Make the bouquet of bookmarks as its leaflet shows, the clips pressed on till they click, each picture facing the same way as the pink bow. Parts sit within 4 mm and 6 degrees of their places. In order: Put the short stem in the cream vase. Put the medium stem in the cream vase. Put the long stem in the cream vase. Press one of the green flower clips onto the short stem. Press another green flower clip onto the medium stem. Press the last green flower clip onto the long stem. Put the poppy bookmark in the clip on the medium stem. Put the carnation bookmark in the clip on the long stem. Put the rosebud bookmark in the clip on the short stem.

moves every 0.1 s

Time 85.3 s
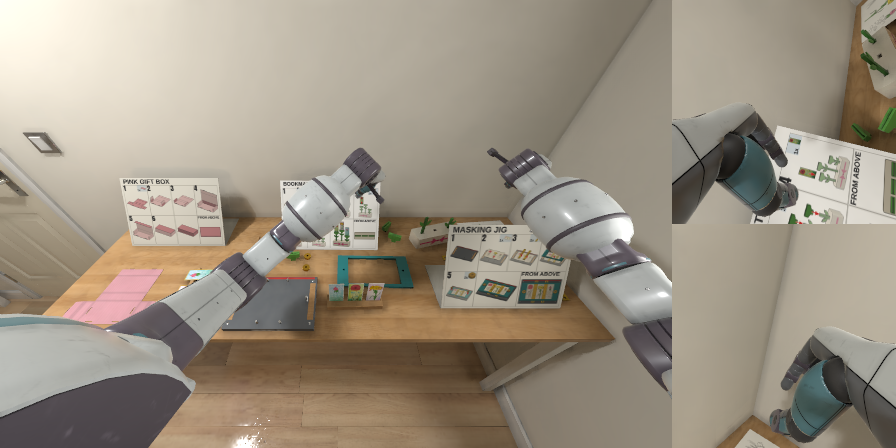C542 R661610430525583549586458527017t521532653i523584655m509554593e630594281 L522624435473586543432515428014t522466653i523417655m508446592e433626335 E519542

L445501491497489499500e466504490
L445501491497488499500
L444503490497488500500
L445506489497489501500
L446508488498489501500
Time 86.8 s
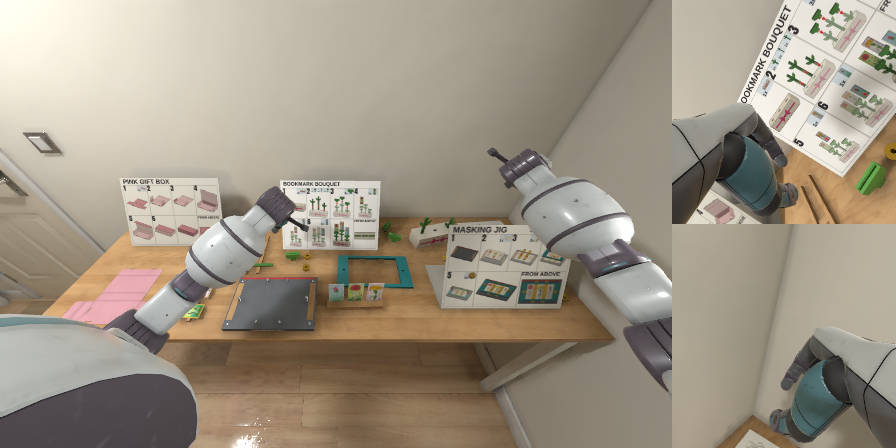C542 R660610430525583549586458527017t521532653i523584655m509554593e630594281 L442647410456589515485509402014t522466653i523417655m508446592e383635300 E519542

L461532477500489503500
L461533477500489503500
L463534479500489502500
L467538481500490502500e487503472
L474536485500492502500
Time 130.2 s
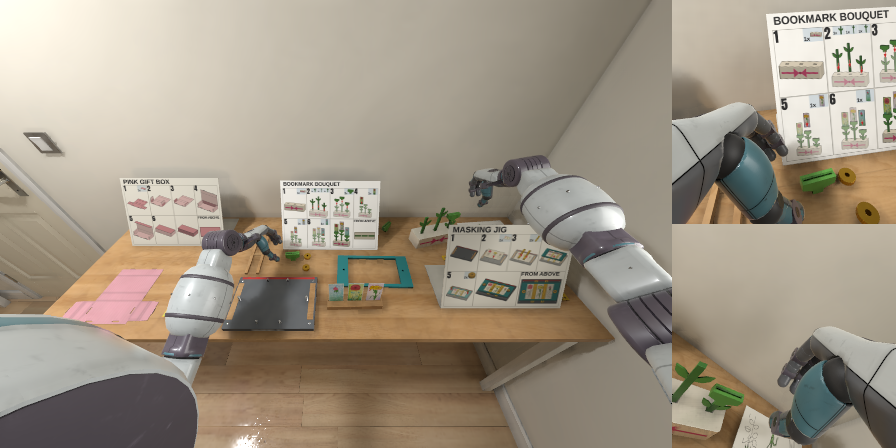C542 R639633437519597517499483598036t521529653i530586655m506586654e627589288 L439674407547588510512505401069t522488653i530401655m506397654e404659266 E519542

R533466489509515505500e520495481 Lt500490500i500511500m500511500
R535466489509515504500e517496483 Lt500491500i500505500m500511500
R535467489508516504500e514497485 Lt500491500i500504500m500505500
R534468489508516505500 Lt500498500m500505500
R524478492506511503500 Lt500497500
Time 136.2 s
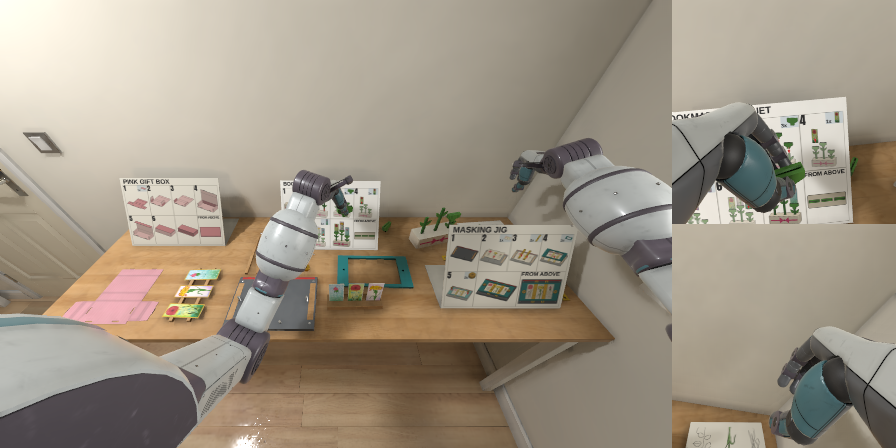C542 R661611430517594530535466587036t521529653i530586655m506586654e636587278 L507633421545588512517505402009t521458653i528428654m505429654e440651307 E519542

L554498512501499500500e515484525
L554498513501498500500e515482526
L554499513e516480527
L554500513500499499500e514477529
L554500513500499499500e515475530
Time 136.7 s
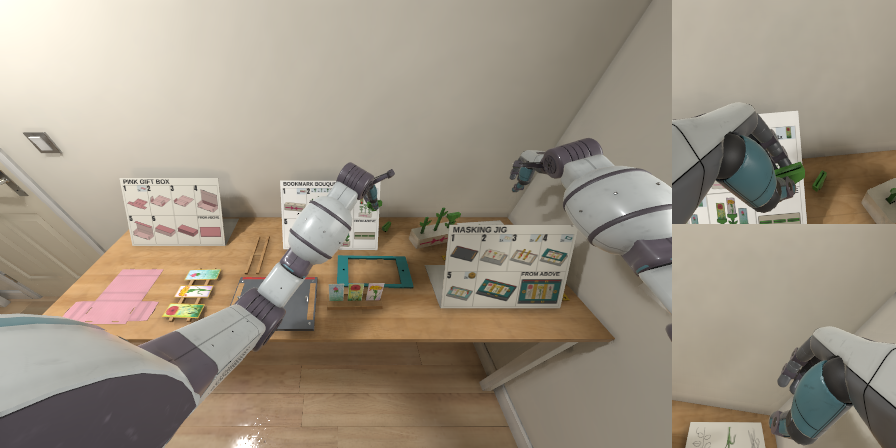C542 R661611430517594530535466587036t521529653i530586655m506586654e636587278 L538632428544589513520505402009t521458653i528428654m505429654e448640321 E519542

L554500513500498500500e518473529
L554500513e519469529
L554499513501499499500e519465530
L553499513501498499500e529470522
L553502513e542477512
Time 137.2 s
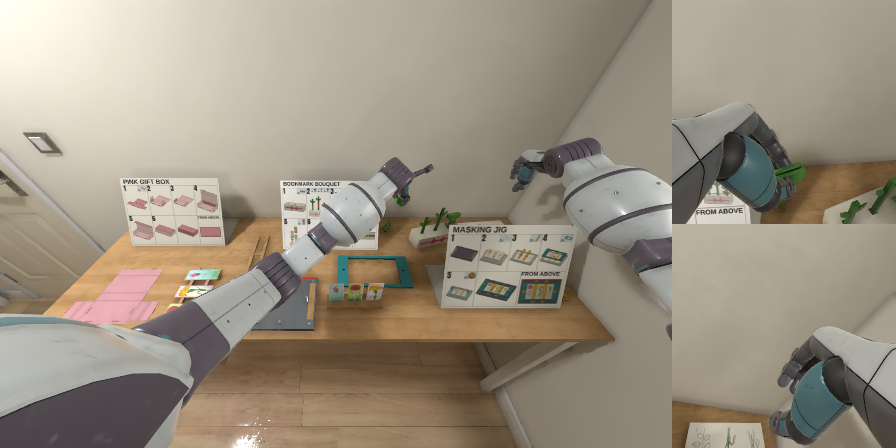C542 R661611430517594530535466587036t521529653i530586655m506586654e636587278 L564632434544589515522506403009t521458653i527428654m505429654e460624336 E519542

L555503512500499499500e549479506
L554505512e549478503
L545517509501499500500e542484498
L532529507e532492495
L517523504e517499495
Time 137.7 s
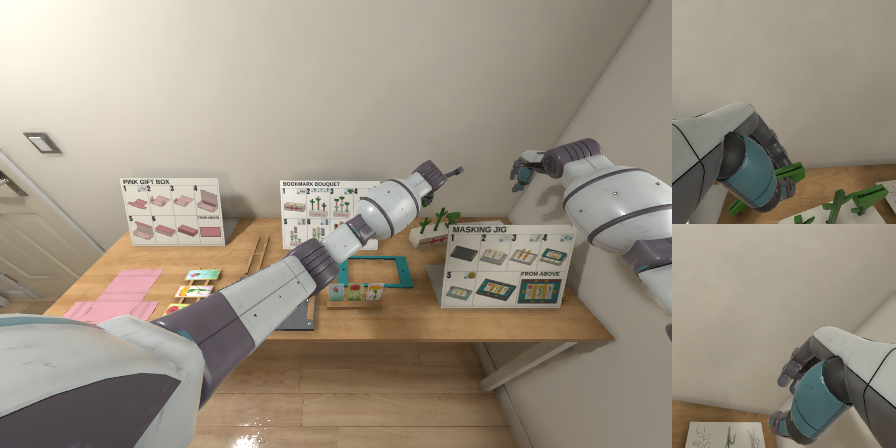C542 R661611430517594530535466587036t521529653i530586655m506586654e636587278 L590637440543589515524505403009t521458653i527428654m505429654e483614337 E519542

L505508502501499499500e505501498
hold
hold
Lt503466486i502522491m502511495
hold
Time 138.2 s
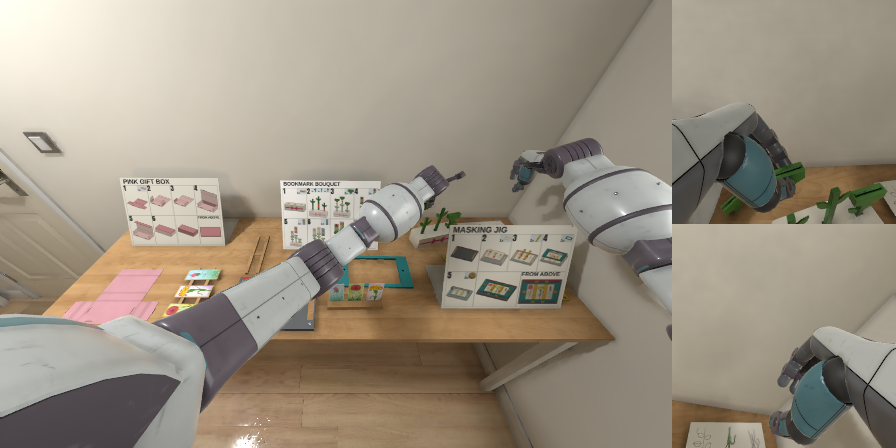C542 R661611430517594530535466587036t521529653i530586655m506586654e637587278 L593640441543589516525506403009t521458653i529428654m505429654e484615337 E519542

L501501501
L501501500i498520491m500513493
hold
hold
hold
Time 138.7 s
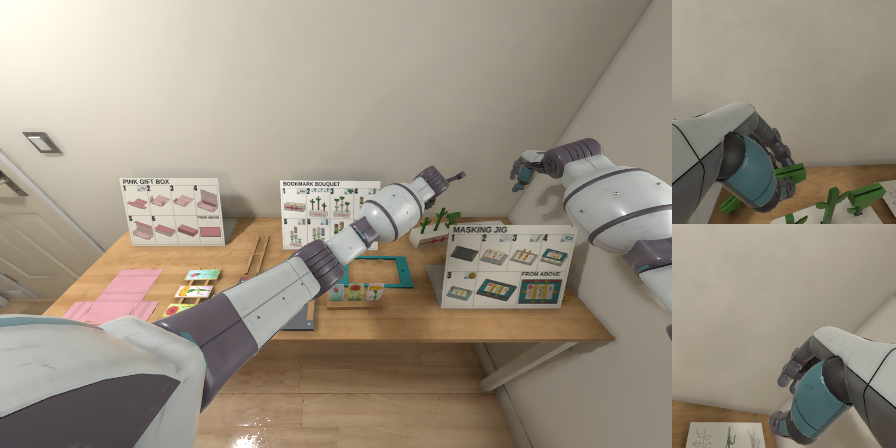C542 R661611430517594530535466587036t521529653i530586655m506586654e636587278 L593641441543589516525506403010t521459653i532429654m505428654e484615336 E519542

hold
L501504491497497500500
L501507482495495500500
L502508480496496500500t504465485i497520491
L501507484
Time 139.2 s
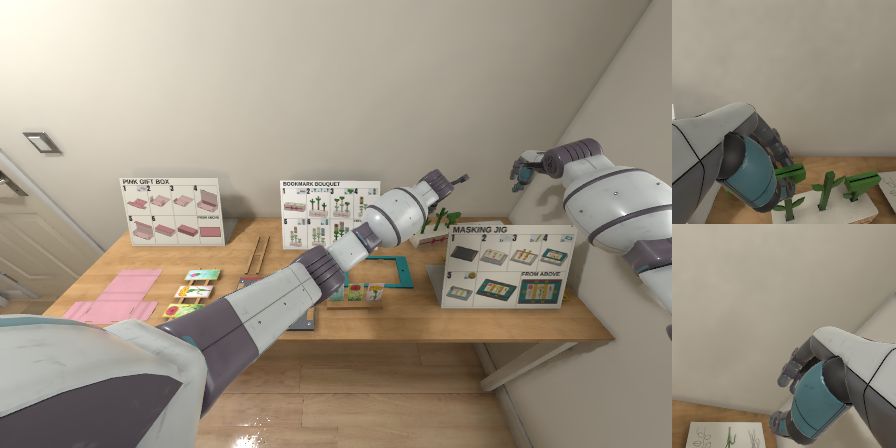C542 R661611430517594530535466587036t521529653i530586655m506586654e636587278 L593643435543589515530501405010t521458653i530429654m505428654e485617334 E519542

L501505491
L500502497
L500500500500500500500
L500500500
hold
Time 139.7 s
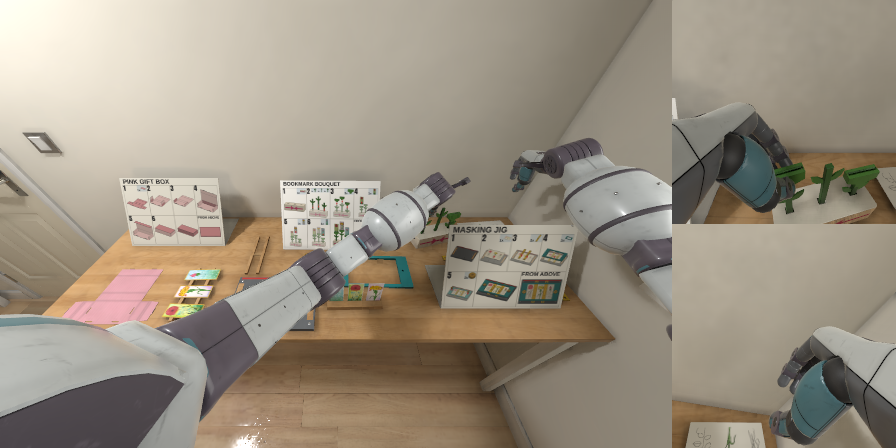C542 R661611430517594530535466587036t521529653i530586655m506586654e636587278 L593644433543589514530501405010t521458652i529428654m505428654e485619333 E519542

hold
L500499500
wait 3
L500501500500502500500
L500501500501503500500
L500502500501503500500
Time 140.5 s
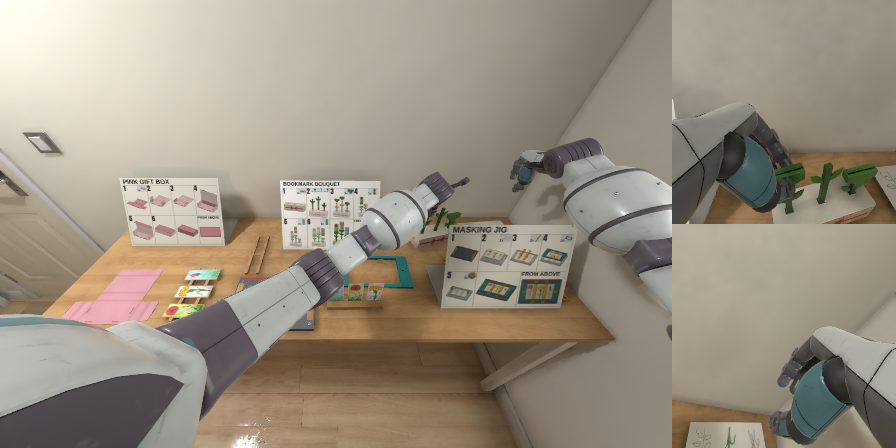C542 R661611430517594530535466587036t521529653i530586655m506586654e636587278 L593644433543589514528502404010t521458652i529428654m505428654e484619333 E519542

L500502500500503500500
L500502501500503500500
L500503501
L500505500
L500506499
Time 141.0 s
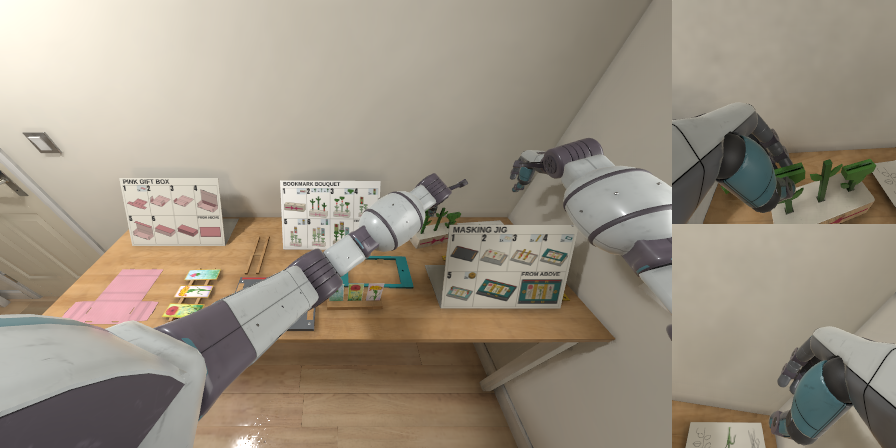C542 R661611430517594530535466587036t521529653i530586655m506586654e636587278 L594646433544589513524502403010t521458652i529428654m505428654e483620333 E519542

L500505500
L500505500
L500506500
L500506500
L500506500
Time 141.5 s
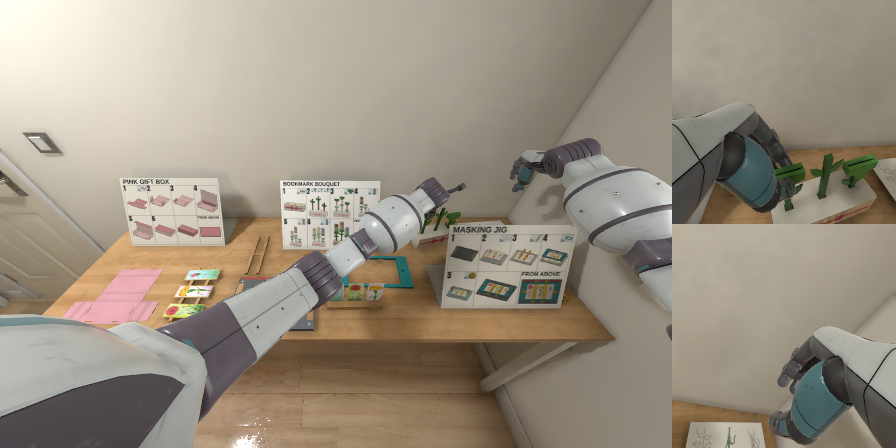C542 R661611430517594530535466587036t521529653i530586655m506586654e636587278 L594649433544589513524502403010t521458652i529428654m505428654e483621332 E519542

L500505500
L499506500
L499506500
Lt505466486i500522491
hold
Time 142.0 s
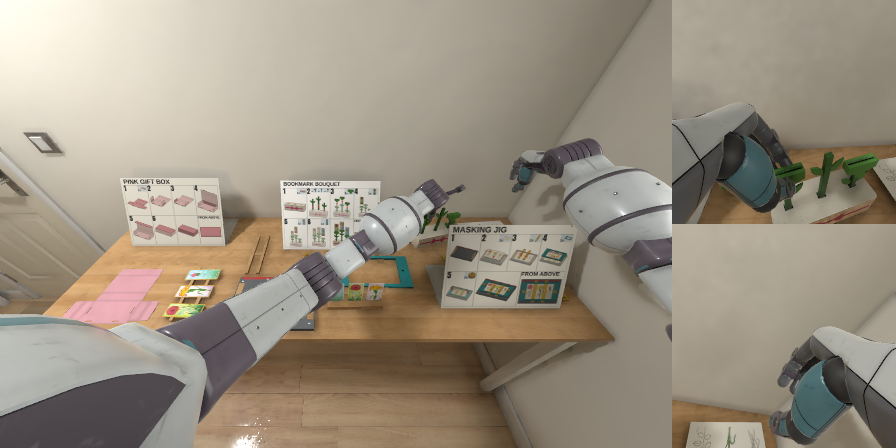C542 R661611430517594530535466587036t521529653i530586655m506586654e637587278 L594650433544589513524502403010t521458652i529429654m505428654e483621332 E519542

hold
L500501501500500500500
hold
hold
hold
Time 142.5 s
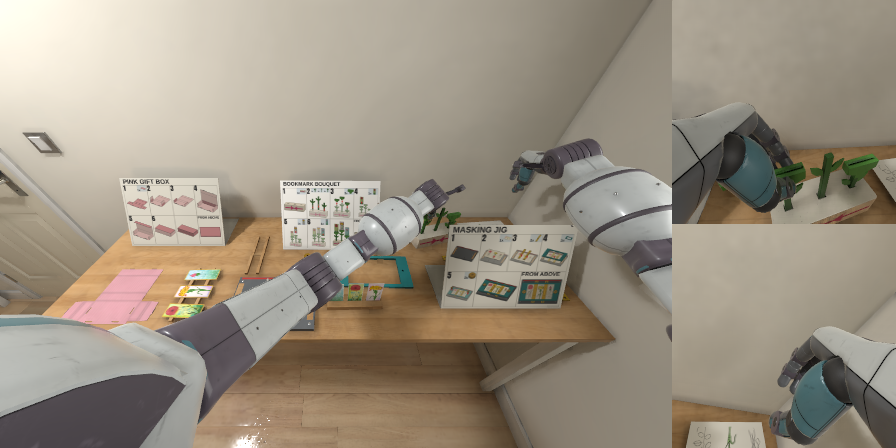C542 R661611430517594530535466587036t521529653i530586655m506586654e636587278 L594649433544589513524503403010t521458653i530429654m505429654e483621332 E519542

L500500500500500500500
hold
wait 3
Lt502482494i499511496m501506497
Lt501500500i500501500m500501500
Lt500501500i500499500m500499500
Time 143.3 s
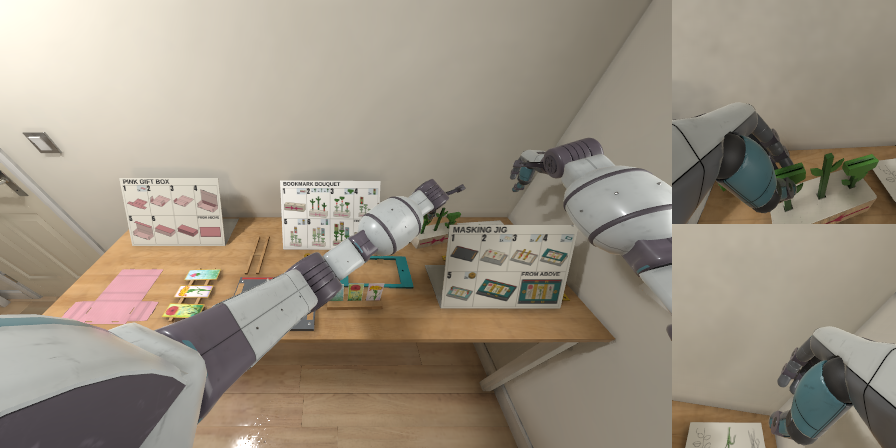C542 R661611430517594530535466587036t521529653i530586655m506586654e636587278 L594649433545589514524503403012t521461653i530428655m505428654e483621332 E519542

hold
Lt500499500i500499500m500499500
Lt500500499i500499500m500499500
Lt500504500i500495500m500495500
Lt500508500i500490500m500490500
Lt500510500i500488500m501488500
Lt500506500i500492500m501492500
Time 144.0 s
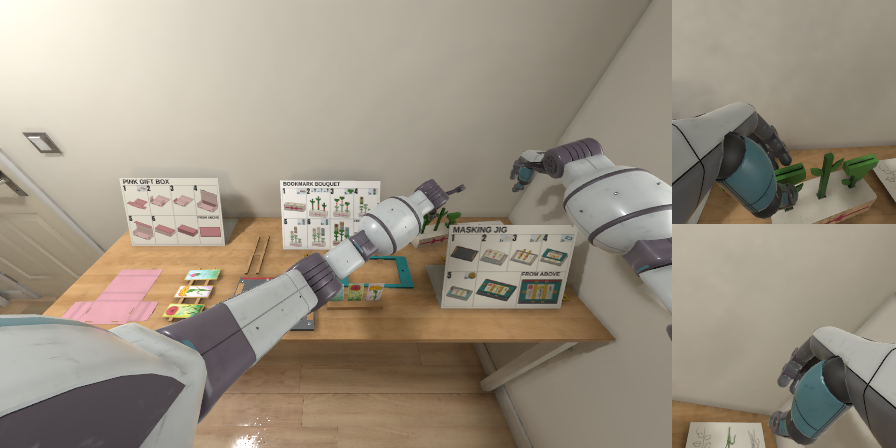C542 R661611430517594530535466587036t521529653i530586655m506586654e636587278 L594649433544589513524503403027t521467653i530419654m505420654e483621332 E519542

hold
hold
L499499500
L498496499500501502500
L495488499500502503500
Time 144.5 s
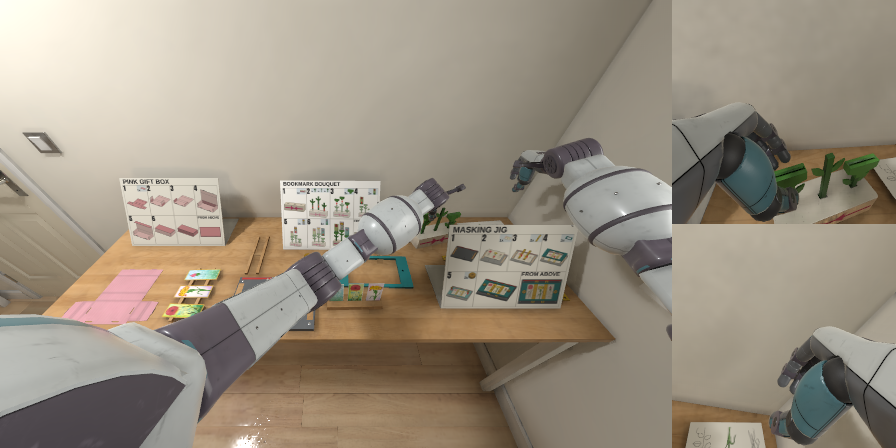C542 R661611430517594530535466587036t521529653i530586655m506586654e636587278 L593648433543589513523503403037t521471653i530414654m506414654e483621332 E519542

L494476498500502503500
L493468498501505505500
L496464498502509509500
L498471500502509510500
L499485501
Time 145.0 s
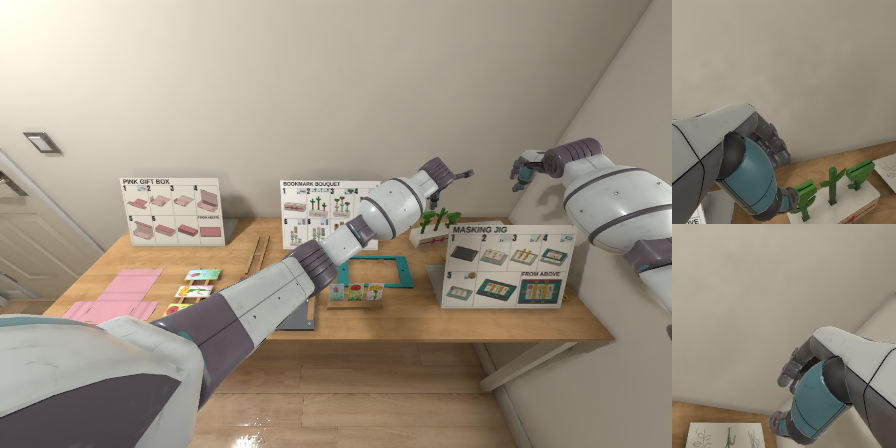C542 R661610430517594530535466587036t521529653i530586655m506586654e637587278 L590633432533594512512509401037t521471653i530414654m506414654e481616337 E519542

hold
hold
hold
L500498500
hold
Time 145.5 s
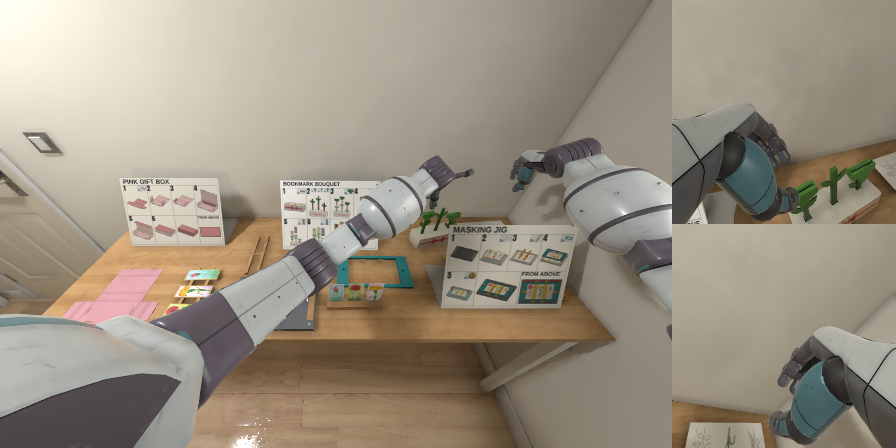C542 R661611430517594530535466587036t521529653i530586655m506586654e637587278 L590633432533594512511508401037t521471653i530414654m506414654e481615338 E519542

Lt500504502i499494502m500504497
Lt500517503i497480503m501520484
Lt500530501i494468500m502528464
Lt500534498i493469497m502523453
Lt501527496i495477495m502510460
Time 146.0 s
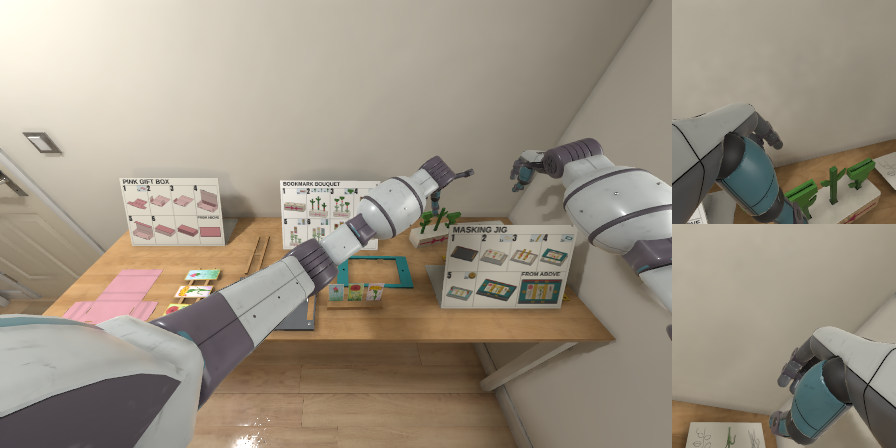C542 R661611430517594530535466587036t521529653i530586655m506586654e636587278 L590633432533594511512508401073t521505654i523378655m508444609e481615338 E519542

Lm501503481
Li499495499m500502492
Lm500501495
hold
hold
hold
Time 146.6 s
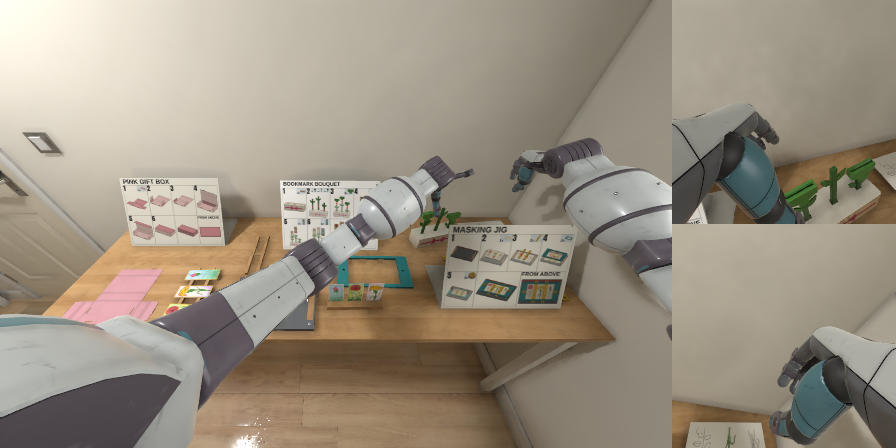C542 R661611430517594530535466587036t521529653i530586655m506586654e636587278 L590633432533594511512508401086t522514652i522370653m508446593e481615338 E519542

hold
L490500507501505506500t500492502i500510502e491493508
L480499514503510511500t500489502i500513502e483488514
L473498518504512513500t500487501i500514501
L473500518503512513500t500488500i500511500
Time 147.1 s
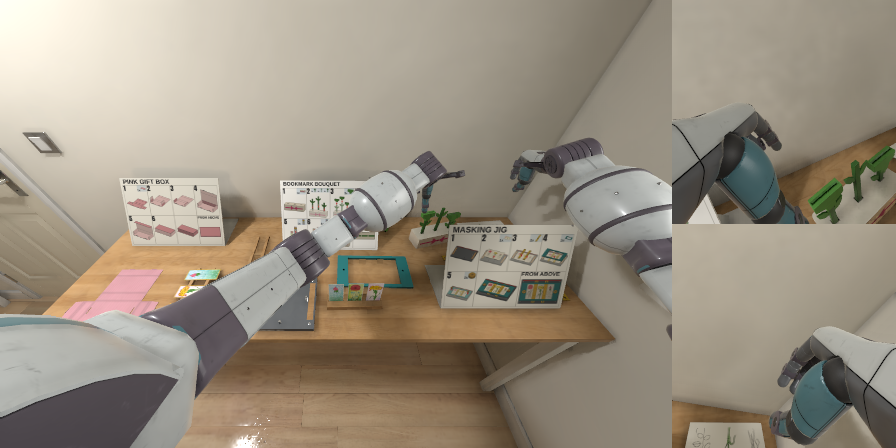C542 R661611430517594530535466587036t521529653i530586655m506586654e637587278 L581633438520597512497513401065t522501654i522386655m508446593e476611342 E519542

L474501517503512514500t499490500i500505500
L476502516503513513500t499496500i500505500
L478508514503513513500t500496500i500504500
L480517513503512513500t500497500
L484524511504512513500t500501500
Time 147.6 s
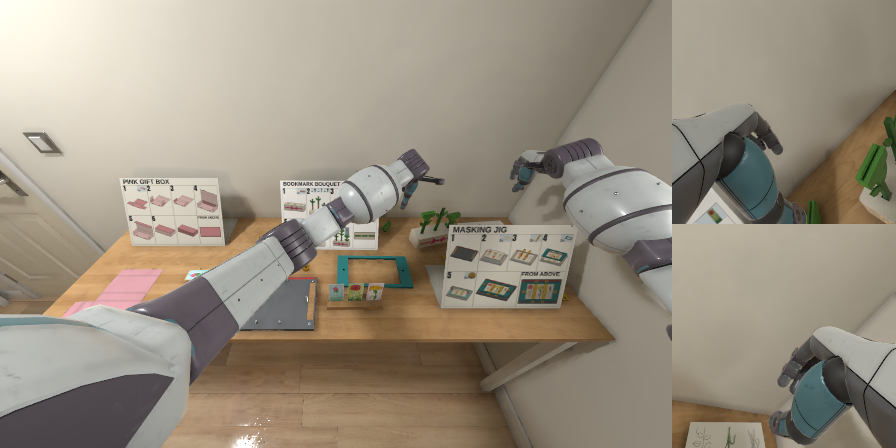C542 R661611430517594530535466587036t521529653i530586655m506586654e636587278 L569638446498599516471515406053t521493654i522393654m508446593e468607347 E519542

L488527508504512513500t500495500i500507500m500500499
L491529506504512513500t500500499i499500500m500499500
L493530505503512513500t500499500i500501500m501500500e497498502
L494531503503512513500t500501500i500497500m500500501
L495531503504512513500t500499500i500498500
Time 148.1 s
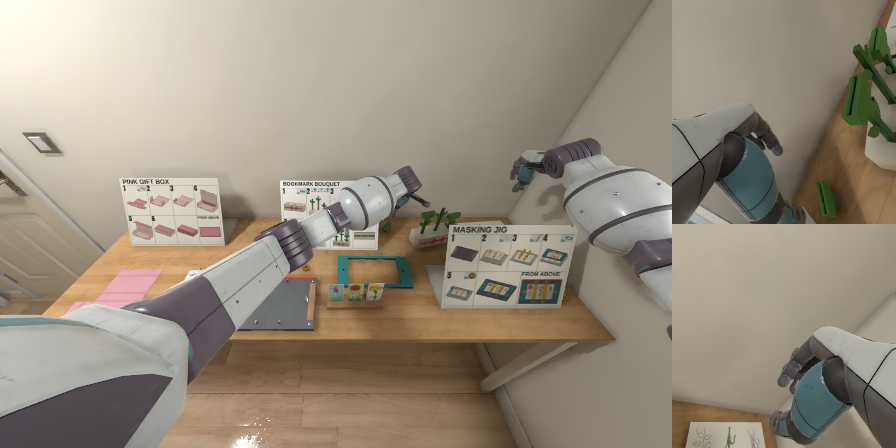C542 R661611430517594530535466587036t521529653i530586655m506586654e636587278 L563654449479594525447511416052t522492653i521394655m509446593e466606347 E519542

L495532503504512513500t500499500
L496532503503512513500
L496534502503511512500
L497534501503509510500
L498523500502505506500
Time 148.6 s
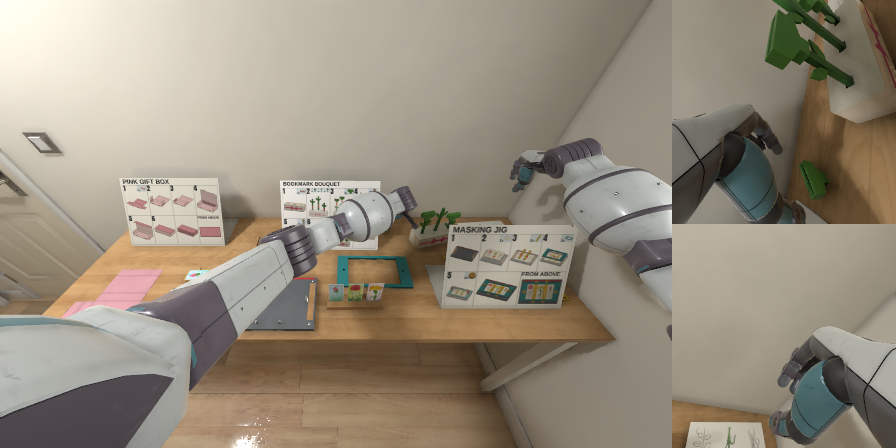C542 R661611430517594530535466587036t521529653i530586655m506586654e636587278 L561671450465586536431502428052t522491653i521393655m508446593e469608345 E519542

hold
L500500500
hold
hold
hold
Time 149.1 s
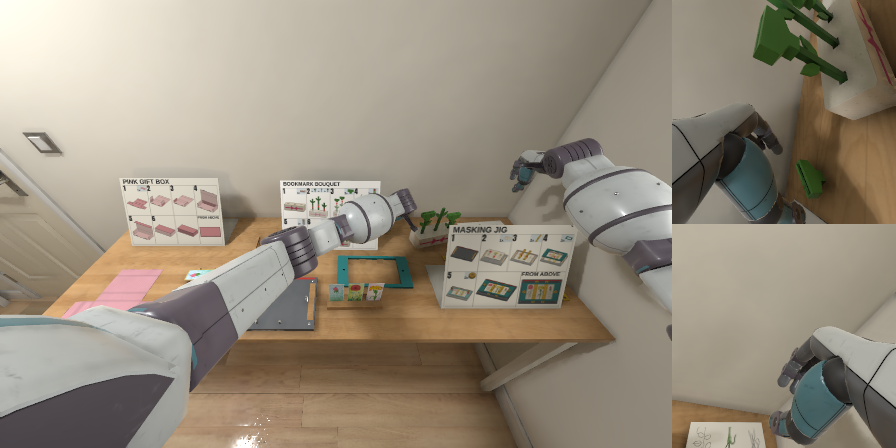C542 R661611430517594530535466587036t521529653i530586655m506586654e636587278 L561671450465586537431502428052t522491653i521393655m508446593e470609345 E519542

hold
hold
L500501500
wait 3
L501509501499501500500
L501519502
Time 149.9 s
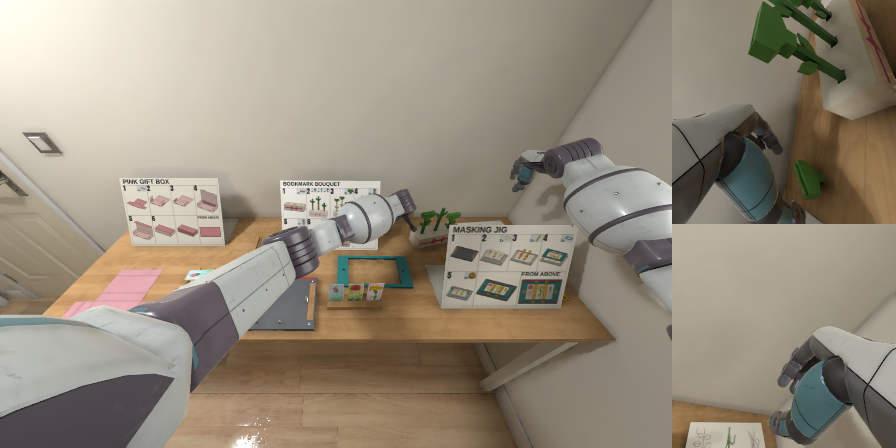C542 R661610430517594530535466587036t521529653i530586655m506586654e637587278 L561674451465587536430502428052t522491653i521393655m508446593e471609345 E519542

L500521502
L499517502500501499500
L499513501
L498511501
L499509501e502499500
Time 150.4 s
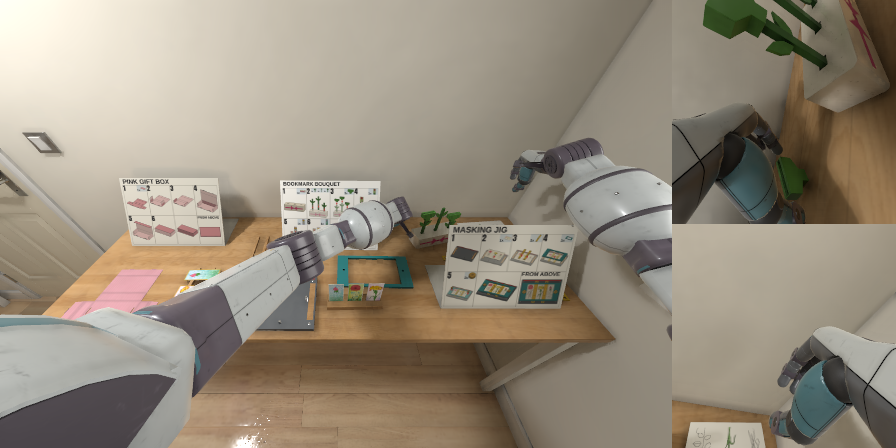C542 R661611430517594530535466587036t521529653i530586655m506586654e637587278 L561682452466587536430502429052t522491653i521393655m508446593e473611343 E519542

L499506501e502498501
L499504501
hold
hold
Lt500498500i500502500
Lt500495500i500505500
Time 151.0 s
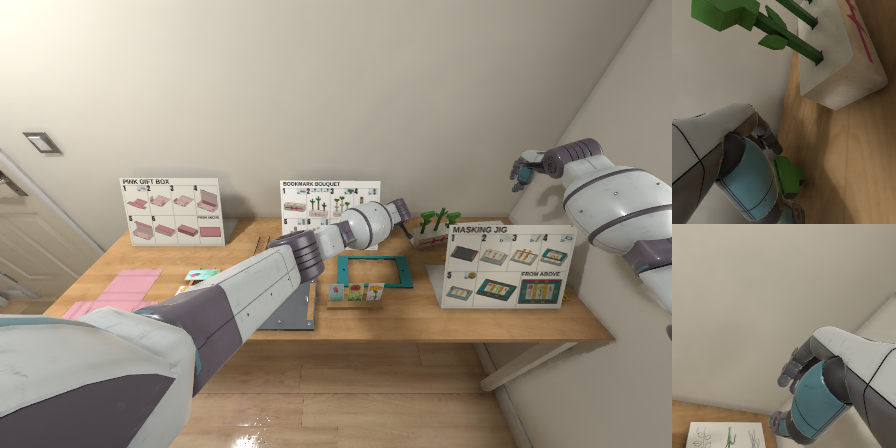C542 R661611430517594530535466587036t521529653i530586655m506586654e636587278 L560684452466587536430502429051t522491653i521393655m508446593e474610343 E519542

Li500505500
Lt500495500i500505500
Lt500496500i500505500
Lt500496500i500505500
Lt500496500i500505500
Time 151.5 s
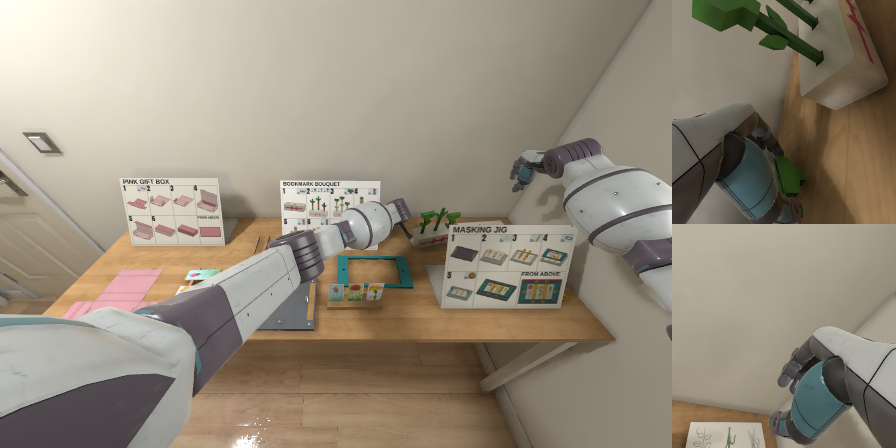C542 R661611430517594530535466587036t521529653i530586655m506586654e636587278 L560684452466587536430502429040t522484653i521401655m508446593e474610343 E519542

Lt499496500i500505500
Lt500496500i501505500
Lt500496500i501505500
Lt501494499i501507499m500500499
Lt501480497i502520497m500500496
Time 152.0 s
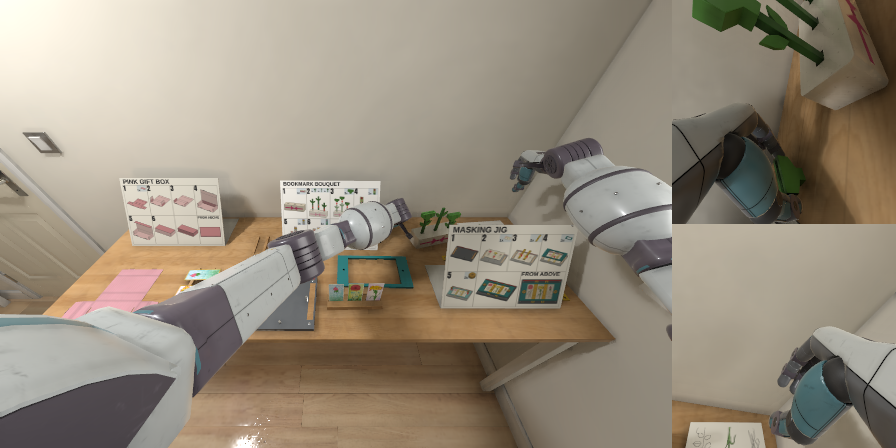C542 R661611430517594530535466587036t521529653i530586655m506586654e636587278 L560684452466587536430502429034t522480653i522406654m508445593e474610343 E519542

Lt503466492i505532491
Lt503463491i505535490m500500496
L500499500t503461490i505537489m500500496
L500496500m500500496
L500492500m500500496
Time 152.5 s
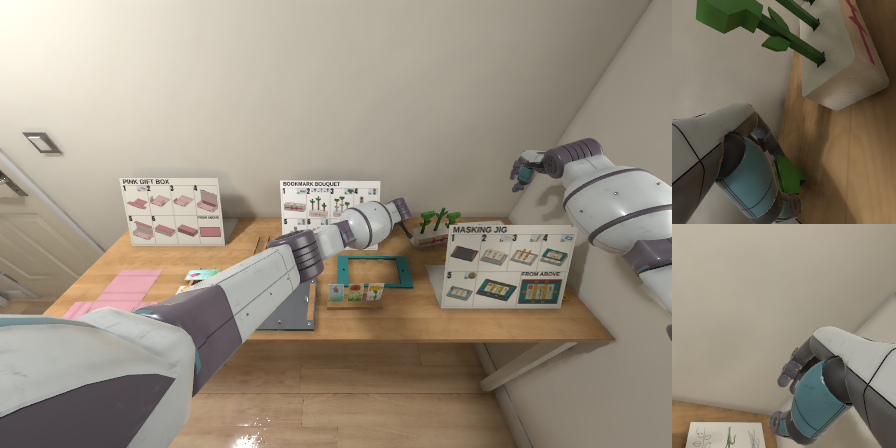C542 R661611430517594530535466587036t521529653i530586655m506586654e636587278 L560682452466587536430502429032t521479653i522408654m509445586e474610343 E519542

L500486500m500500496
L500482500
L501478500m500500496
L500479500
L500486500
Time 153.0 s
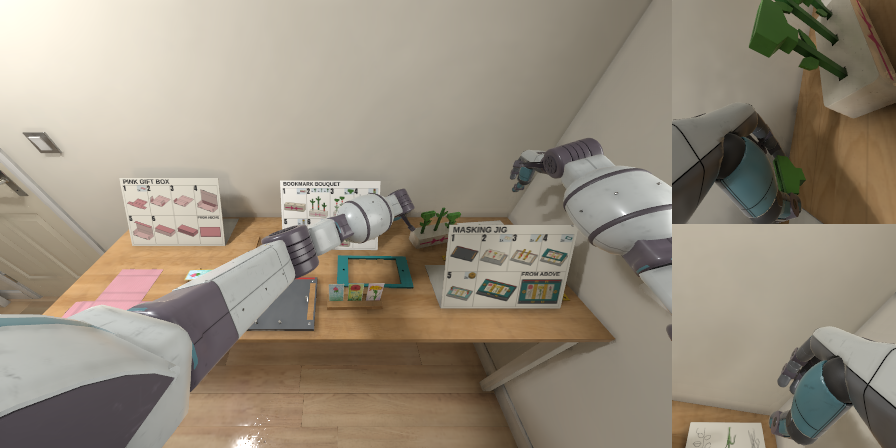C542 R661611430517594530535466587036t521529653i530586655m506586654e636587278 L561673452466587536430502429032t521479653i522408654m509445581e470608345 E519542

Lt504461490m500499498
L500500500
hold
hold
hold
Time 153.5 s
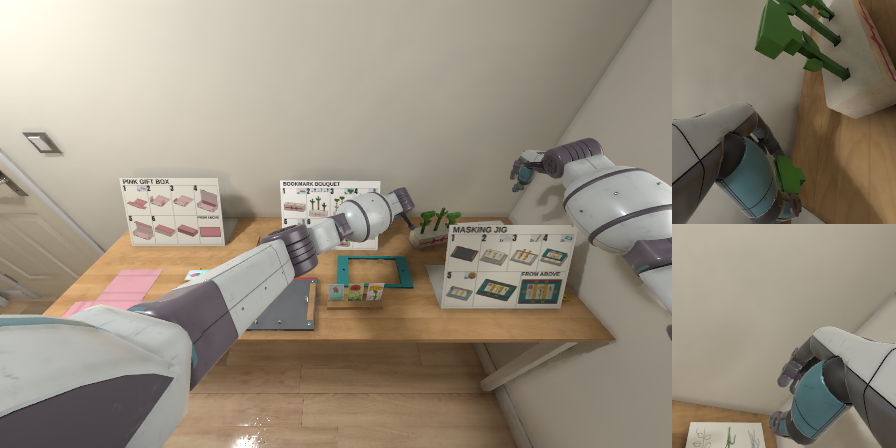C542 R661611430517594530535466587036t521529653i530586655m506586654e636587278 L560672452466587536430502429033t521479653i522408654m509444579e470608345 E519542

L504478499
L509457497
L513444497e499480511
L514448494e502479511
L516448494500505501500e501480511
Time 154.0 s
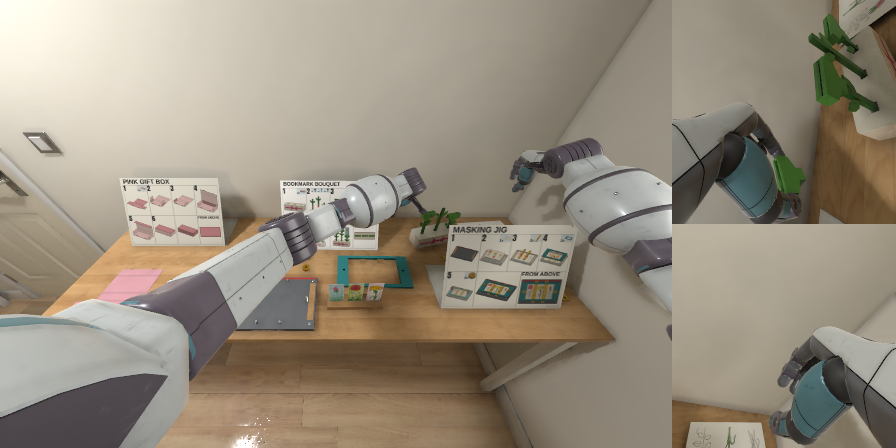C542 R661611430517594530535466587036t521529653i530586655m506586654e637587278 L565652451466587537430503429033t522479653i522408654m509444579e469602349 E519542

L518448494499510501500e499480510
L521449494499512500500e502478509
L526454492499513500500
L534463489499513500500
L542474487499513500500
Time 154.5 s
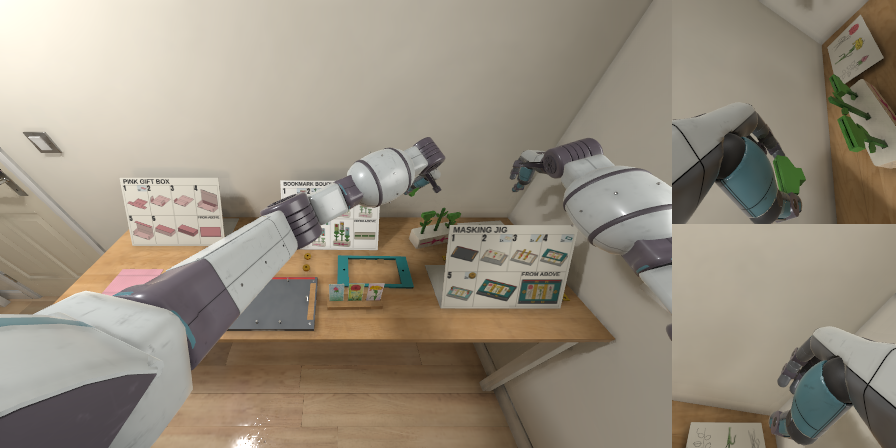C542 R661611430517594530535466587036t521529653i530586655m506586654e637587278 L580627446475587543415501447033t522479653i522408654m509444579e472591353 E519542

L549487485499514500500
L551495484499514500500
L551500484499513500500
L548503485499513500500
L539515487500511499500e527490492
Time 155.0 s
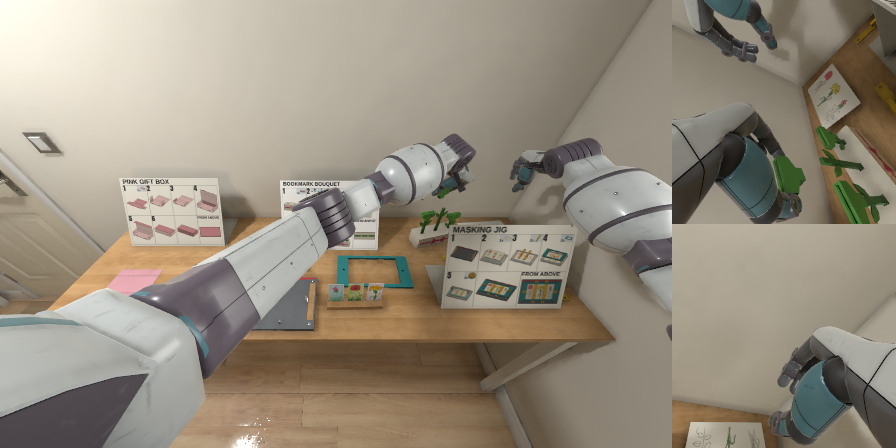C542 R661611430517594530535466587036t521529653i530586655m506586654e636587278 L607626438485588546405500470033t522479653i522408654m509444579e491585349 E519542

L527529491500508499500e516491496
L512525497e507496499
Le501499500
L498500501500501499500
hold
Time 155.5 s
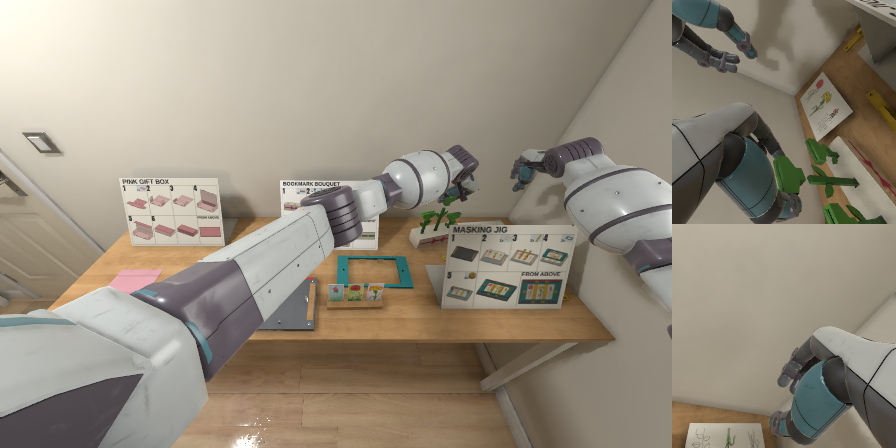C542 R661610430517594530535466587036t521529653i530586655m506586654e637587277 L612633436488588547403500475033t522479653i522408654m509444579e496582348 E519542

hold
hold
hold
L500501501
L500504501
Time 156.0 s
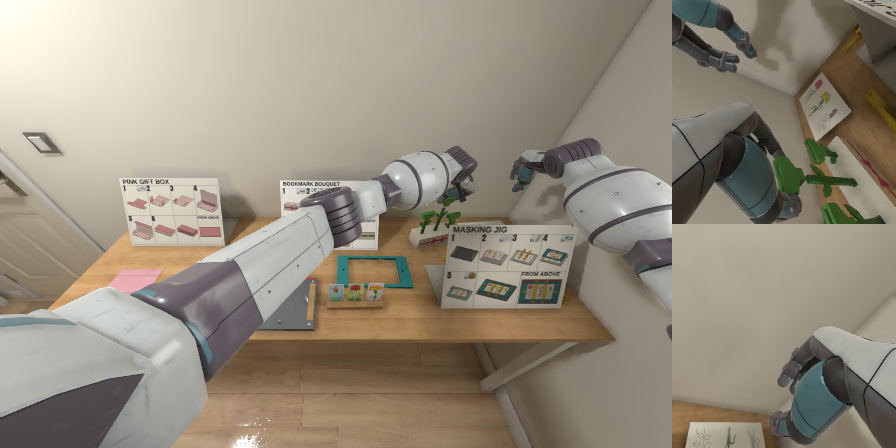C542 R661611430517594530535466587036t521529653i530586655m506586654e636587278 L611634436488588547403500475033t522479653i522408654m509444579e495583348 E519542

L500505501500499500500e501498500
L500506501e500496501
L500505501e500497501
L499506501e500498500
L499505501e500499500
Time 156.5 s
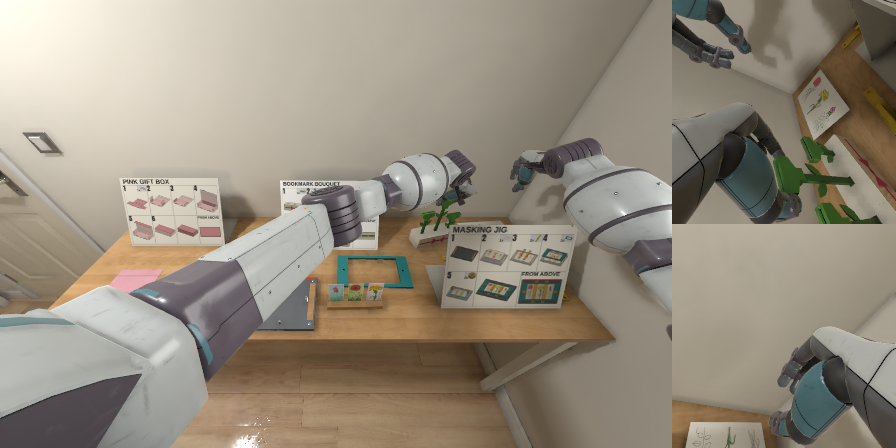C542 R661611430517594530535466587036t521529653i530586655m506586654e636587278 L611637437488588547403500474033t522479653i522408654m509444579e496582348 E519542

L499505501e500499501
L500506500e501499501
L501506500e500499501
L501504500e500498500
L500506500e501499500
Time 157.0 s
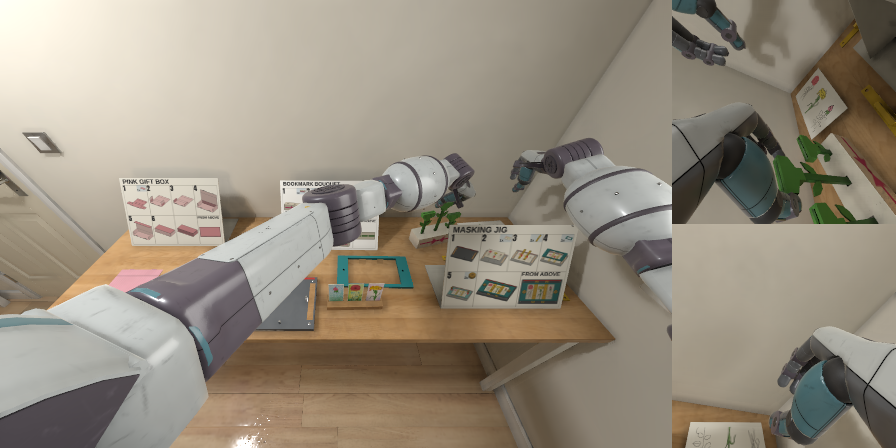C542 R661611430517594530535466587036t521529653i530586655m506586654e636587277 L611640437488588547403500474033t522479653i522408654m509444579e496581348 E519542

L499506500e501499500
L499506500e500499500
L500506500e500499500
L500508500e501500500
L500508500
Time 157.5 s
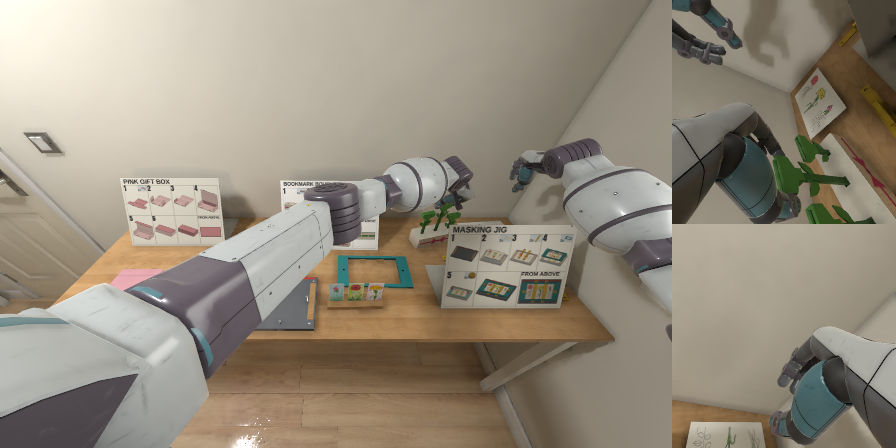C542 R661611430517594530535466587036t521529653i530586655m506586654e637587278 L612641437488587547403501474033t520479653i522408654m509444579e497580349 E519542

hold
hold
R501501502 L500501502
L499501502
hold
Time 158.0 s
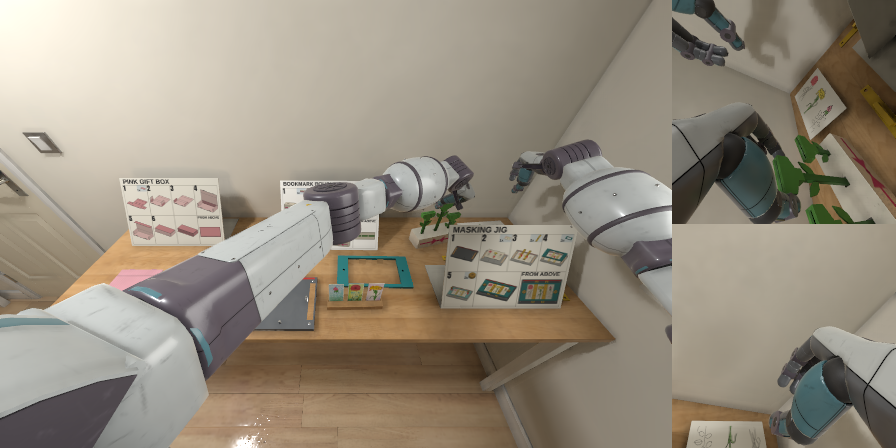C542 R661611430517594530535466587036t521529653i530586655m506586654e636587278 L612641437488588547403501474033t520479653i522408654m509444579e496580348 E519542

hold
hold
Lt506461490i506536490
L500500500500500500500
hold
